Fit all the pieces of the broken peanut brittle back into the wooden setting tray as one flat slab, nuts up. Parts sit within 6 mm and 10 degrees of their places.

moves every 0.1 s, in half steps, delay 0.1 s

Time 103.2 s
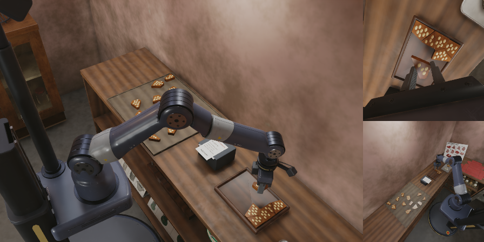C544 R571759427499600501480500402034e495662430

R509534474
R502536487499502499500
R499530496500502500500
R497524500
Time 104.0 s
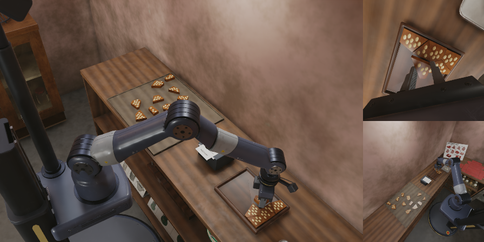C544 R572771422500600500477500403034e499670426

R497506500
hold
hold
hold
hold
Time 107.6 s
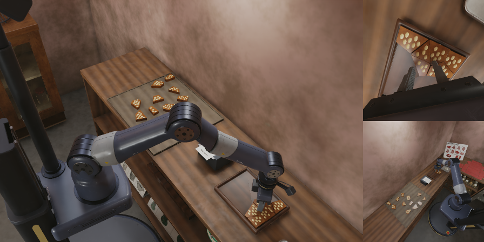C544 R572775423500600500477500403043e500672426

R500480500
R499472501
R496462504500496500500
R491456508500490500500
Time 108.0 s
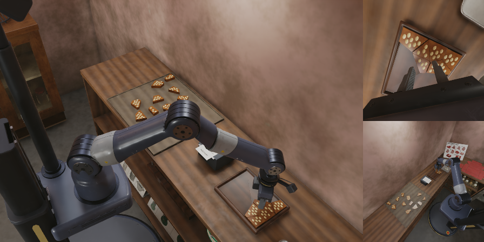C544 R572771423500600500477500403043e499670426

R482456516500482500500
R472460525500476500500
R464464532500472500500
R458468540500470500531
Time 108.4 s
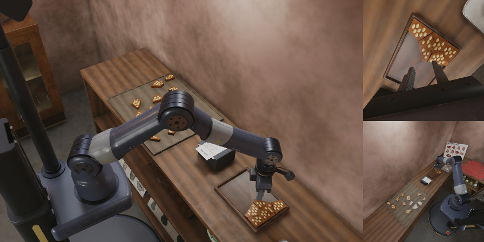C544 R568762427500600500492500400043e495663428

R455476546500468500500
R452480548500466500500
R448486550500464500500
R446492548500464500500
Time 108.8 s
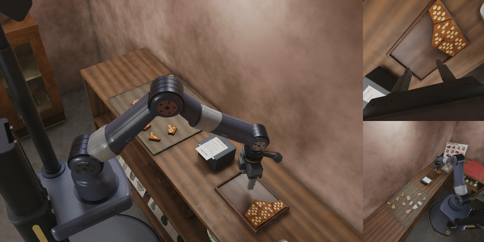C544 R558757437500600500517500401066e487653433

R449496545500464500500
R455496543501466501500
R458498543501466501500
R460500542500466500500
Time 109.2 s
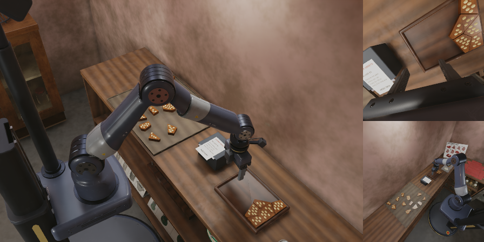C544 R547756447500600500543500410074e481647438

R458500543500464500500
R460500542500464500500
R458500540500466500500
R457500539501466501500
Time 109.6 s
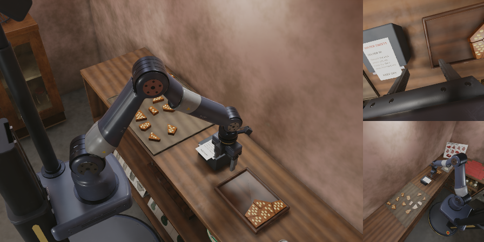C544 R538756457500600500566499425074e476643442

R455498540501464501500
R455496540500464500500
R455494540500466500500
R457496539500466500500
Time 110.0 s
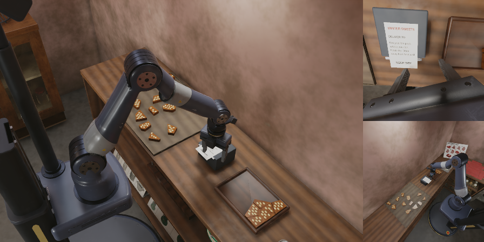C544 R529756466500600500584500446074e470640446

R458498537500466500500
R457500539501464501500
R458500537501464501500
R460500539500464500500
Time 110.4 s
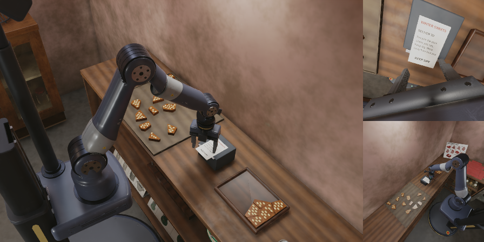C544 R519756475500600500596500471074e465638450

R460500539500466500500
R460498539500466500500
R461496538501466501500
R461498538501464501500
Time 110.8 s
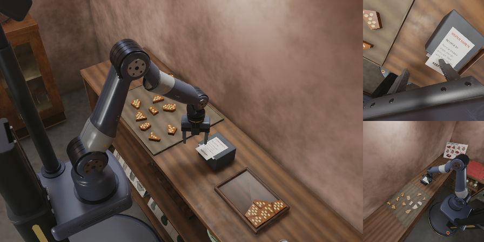C544 R511756484500600499600500497074e461636454

R461500538500464500500
R460500539500464500500
R460498539501466501500
R458496537501466501500
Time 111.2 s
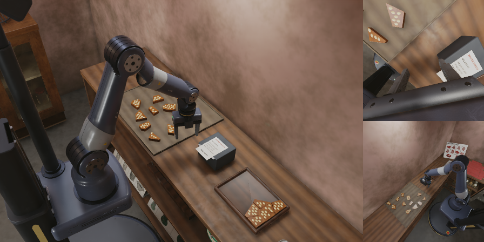C544 R502756493500600499597500524074e457635457

R458496537500464500500
R460498536500464500500
R461502538500466500500
R461502538501466501500
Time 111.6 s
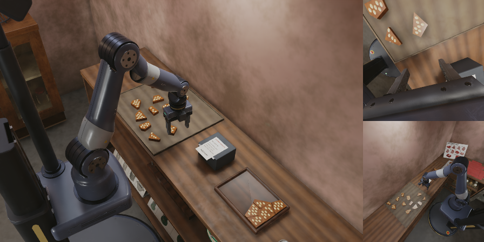C544 R493756501500600499587500550074e452635461

R461502538501466501500
R460500536501466499500
R460498539501464499500
R460498539501464501500
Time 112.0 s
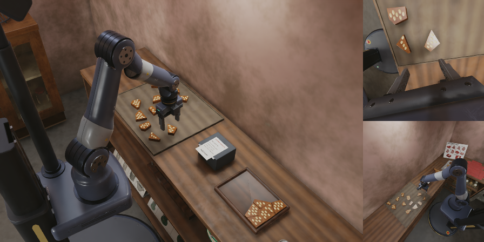C544 R484756510501600500570500571074e449635465

R460500539501466501500
R461500538500466500500
R458498540500464500500
R455498543501464501500
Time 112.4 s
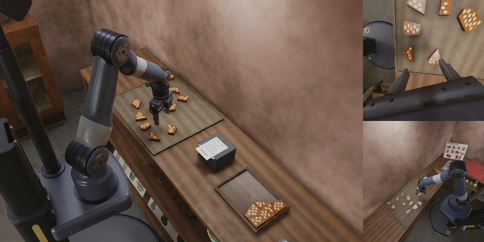C544 R475756519500600500548500588074e445636469

R455498543501466501500
R458500543500466500500
R457502544500464500500
R455506546501464501500
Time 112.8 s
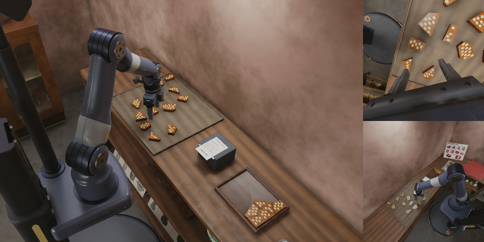C544 R466756529500600499523500597074e441637474

R454508544501466501500
R454512544500466500500
R455518540500470500500
R458524537501472501500
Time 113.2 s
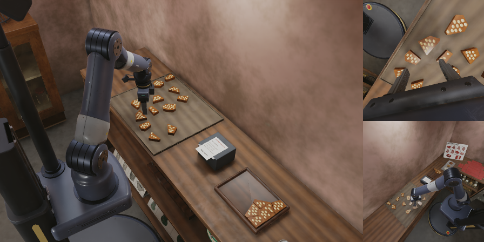C544 R455759540500600499497501600074e437641481

R464526535503474500500
R472528525503478500500
R481530515500482500500
R490530507500486500500
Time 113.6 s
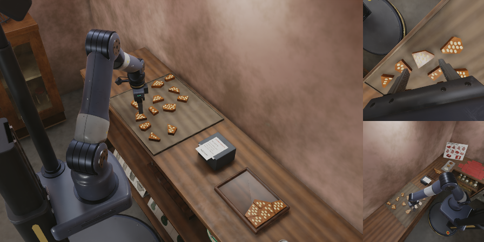C544 R448765547500600500478500598074e434645488

R497526503
R500520500501498501500
R500516497
R500512497
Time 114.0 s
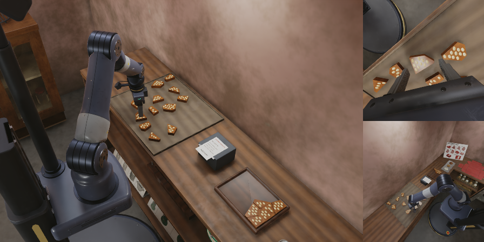C544 R447771547500600500473500596074e434649492

R500510497
R500508500
R500504500
R500502497
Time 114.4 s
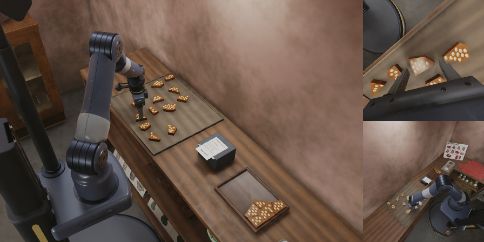C544 R447773548500600500473500596074e435650493

R500500497
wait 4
R500498497
R502498496
hold
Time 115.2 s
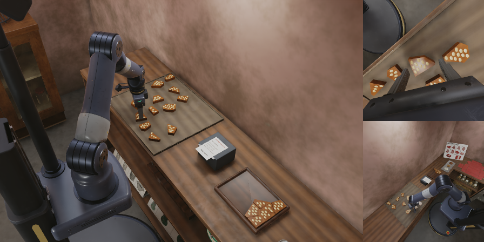C544 R447774547500600500473500596074e435650494

hold
hold
R501502499
R503506500
R504508499
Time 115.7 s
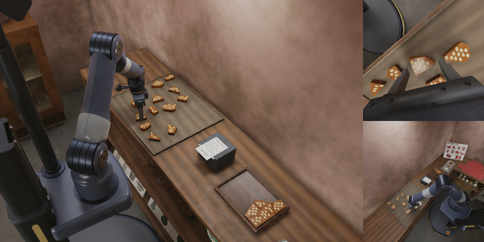C544 R448774547500600500473500596074e435650494

R504510499
R501512499
R499512499
R499508499
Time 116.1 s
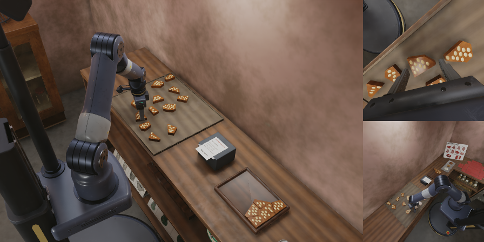C544 R448776547500600500473500596074e436652495

R500506497
hold
hold
R501498499500500500495
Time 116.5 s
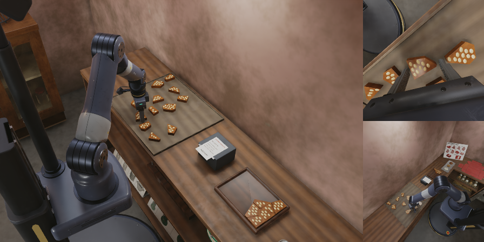C544 R448778547500600500473500596074e436653496

hold
hold
R499498499500500500495
hold
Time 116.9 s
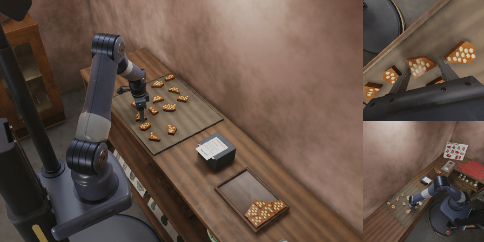C544 R449778547500600500473500596065e436653496

R499498499500500500495
hold
hold
R500500497501500499495
hold
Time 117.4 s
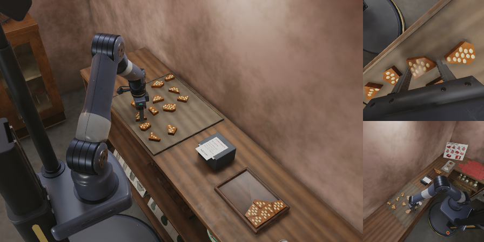C544 R448778547500600500473500596062e436653496

R500500497500500500500
hold
hold
R500494497
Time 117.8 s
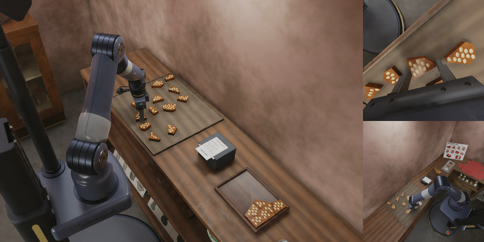C544 R448778547500600500473500596062e436653496

R500490497
R500480500
R500472500
R503460497
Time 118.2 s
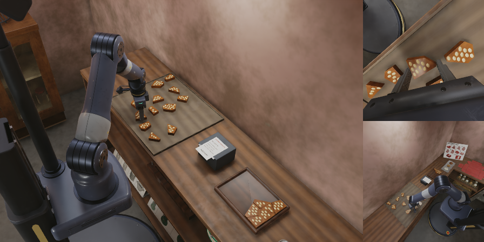C544 R448776547500600500473500596062e436652495

R506452492500502500500
R514446482500506500500
R521444470500510500500
R535446452500512500500
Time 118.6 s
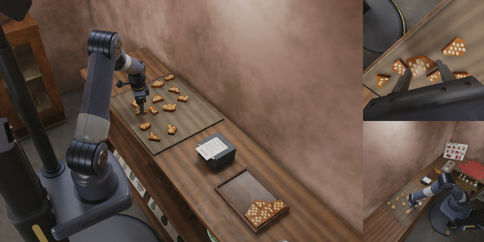C544 R450766546500600500475500597062e435646489

R547454442500514500500
R556466434499516501500
R562478431497518500500
R560484430499518499500
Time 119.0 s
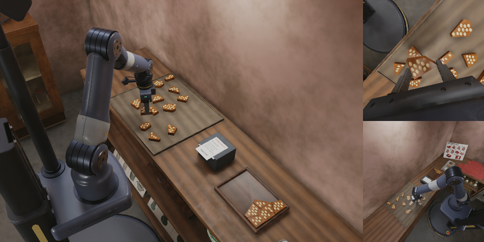C544 R460756534500600500486500599062e438638477

R559486428500518500500
R565488426500520500500
R569492424499520499500
R571496426499520499500
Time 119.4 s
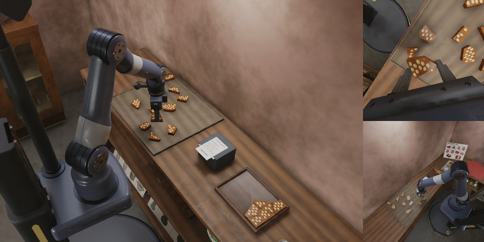C544 R473753518499600500500500600062e443634468

R566500430499520499500
R566498430500520500500
R565498428500520500500
R562500425499522499500
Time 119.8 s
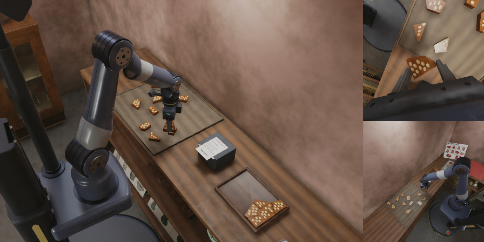C544 R489753503499600500516500599062e449633460

R561500424499522499500
R561500424499522499500
R564498424499522499500
R566498424500522500500
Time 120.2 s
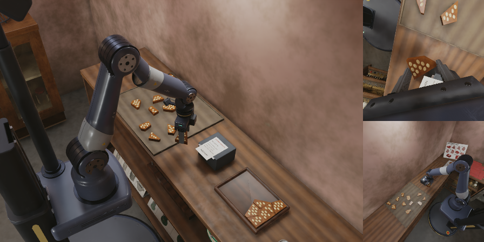C544 R502753486500600500532500595062e454633454

R568500426500522500500
R568500426499522499500
R563500430499520499500
R565502428499520499500
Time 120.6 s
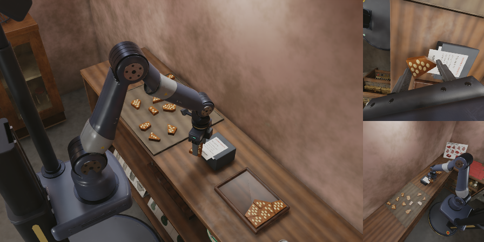C544 R517753470499600500548500588062e462635447

R563504430499520499500
R563502427500520500500
R561500424500520500500
R559500425499520499500
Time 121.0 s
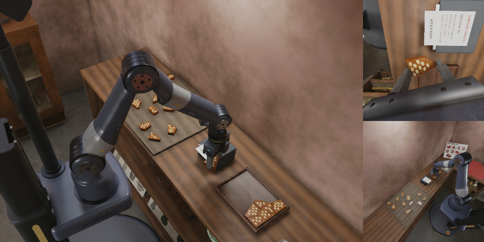C544 R532754454500600500561500579062e470639441

R561500427499518499500
R561502427500518500500
R559506428500518500500
R553516436499514499500
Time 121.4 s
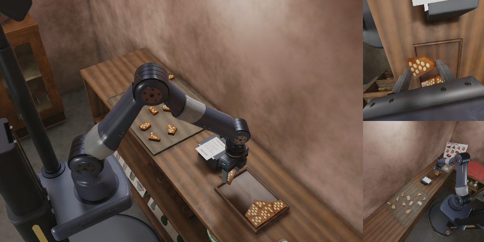C544 R546754437499600500572500569062e478645433

R546524443499512499500
R536530454499512499500
R526536463500510500500
R517538477500508500500
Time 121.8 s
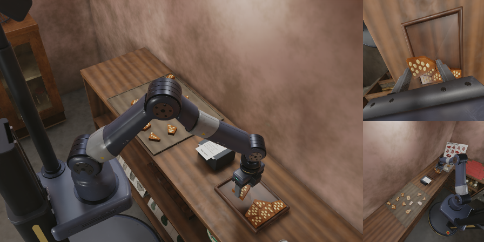C544 R556759425500600500579500562062e487652428

R508538488
R503530497499502499500
R500524500
R499516501
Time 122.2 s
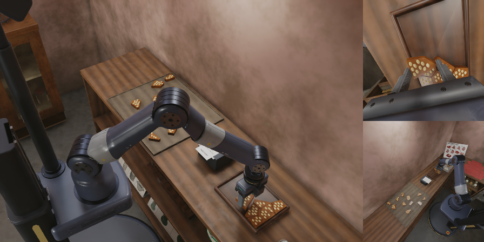C544 R559768421500600500581501558062e491658426

R497512500
R497508500
R497506500
R499504499
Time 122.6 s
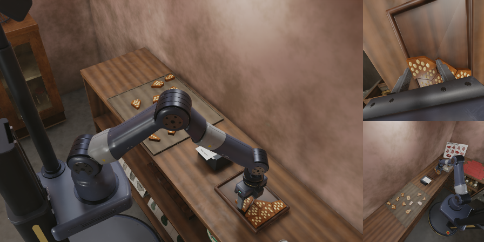C544 R559771422500600500581501558062e493660426

hold
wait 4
R497500500
hold
hold
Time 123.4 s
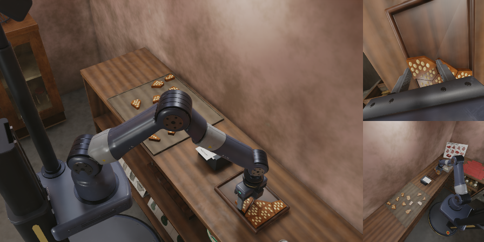C544 R559772421500600500581501558062e493660426

R499498501
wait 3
R501500499
hold
R500502500
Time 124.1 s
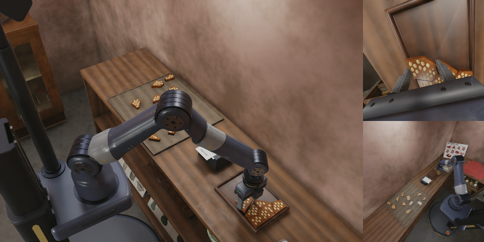C544 R559772422500600500581500558062e493660426

R499504501
R499506501
R497506500
R499506499
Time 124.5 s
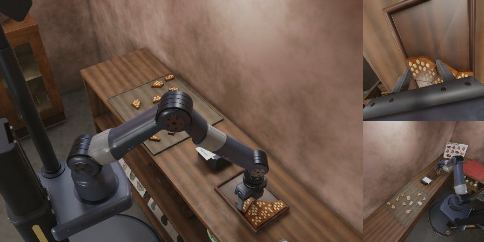C544 R559773422500600500581501558062e494661426

R499506499
R499504499
R499502499
hold
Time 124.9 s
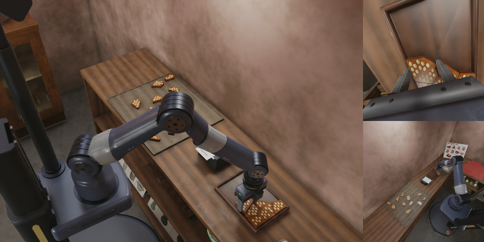C544 R559775421500600500581501558062e494662426

R500500497
R499500496
hold
hold
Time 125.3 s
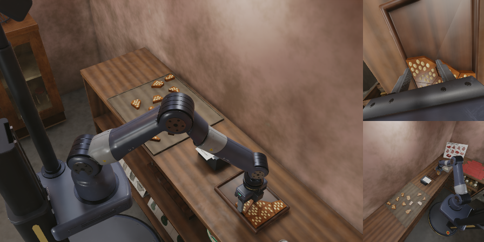C544 R559775421500600500581501558062e495662425

hold
R496500498
R493502498501502499500
hold
R496500498500500500515
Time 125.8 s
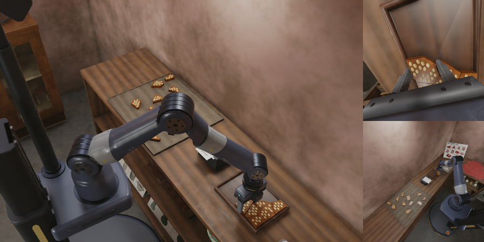C544 R559776421500600500582500558062e494662425

R499500499499500501509
hold
hold
hold
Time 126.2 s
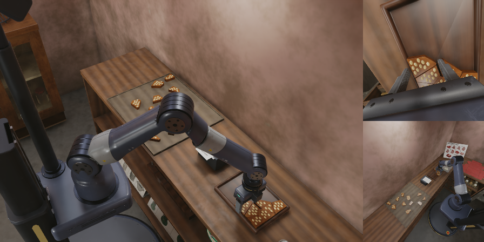C544 R559776420500600500582500558071e494662425

hold
R497496500
R499490499
R500480500
R500472500
R497464503500502500500
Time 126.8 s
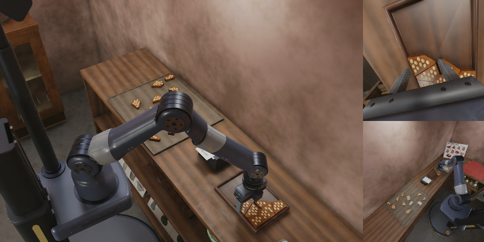C544 R559773420500600500582500558071e494661425

R494456508500504500500
R489452523500508500500
R482452537500510500500
R476460554500512500500
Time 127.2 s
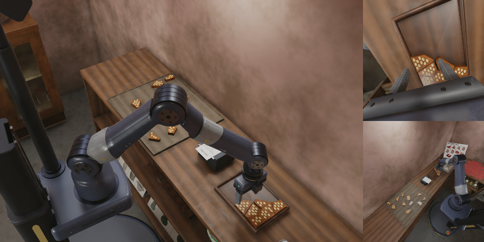C544 R557763424500600500584500554071e490656427

R471472566500516500500
R467478580500518500500
R466482587501518501500
R463486590501520501500
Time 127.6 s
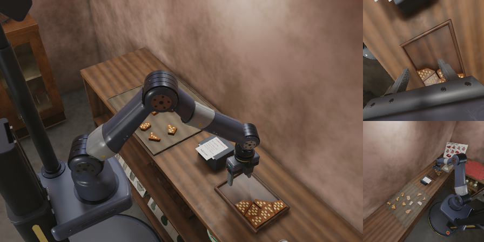C544 R551757440500600499590500543071e484649434

R463492590500520500500
R461496591501520499500
R461496591501522499500
R460498590501524501500
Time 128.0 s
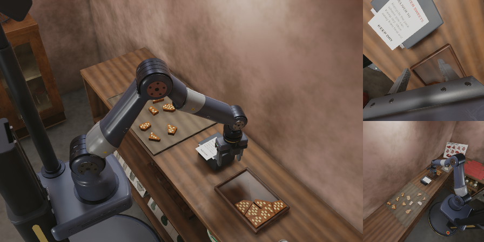C544 R543756460500600500596500528071e478646443

R461498589501522501500
R464498589500522500500
R465500590500524500500
R464500592501524501500
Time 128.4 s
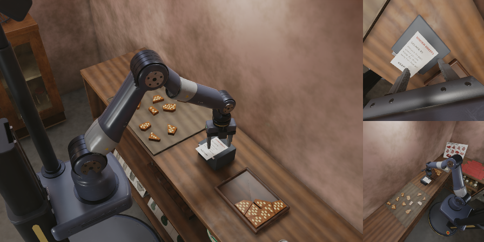C544 R535756480500600499599500511071e474645453

R461498591503524500500
R460498590501524499500
R460500587500524500500
R461500589501524501500
